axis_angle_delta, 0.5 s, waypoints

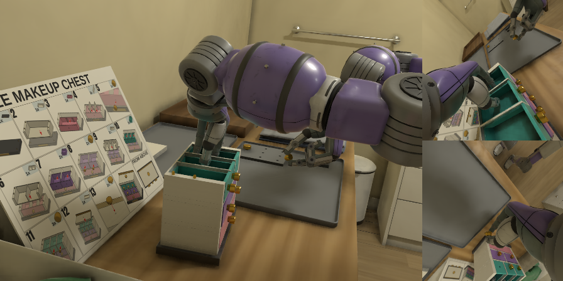R 546 -48 123, 84 23 -49, -53 21 -82, 3, tips 16 33 124, 16 58 126, 6 44 66, -10 42 59. L 692 104 137, 12 1 -99, -7 100 0, 24, tips 15 -27 124, 21 -66 125, 4 -66 125, -13 -67 122. Base. Camera 499 814 426, 24 -92 -32, -95 -28 9

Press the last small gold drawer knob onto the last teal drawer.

right position: 2.8 6.9 0.6; rotation: -0.29 -0.52 0.81 34.2; gripper: 0.0; thumb: 0.1 0.5 -0.1; index: 0.1 -0.6 -0.3; middle: 0.0 -0.1 -0.1; ring: 0.0 0.0 0.0
left position: 0.0 0.0 0.0; gripper: 2.4; thumb: 0.0 0.0 0.0; index: 0.0 0.0 0.0; middle: 0.0 0.0 0.0; ring: 0.0 0.0 0.0
base: 0.0 0.0 0.0
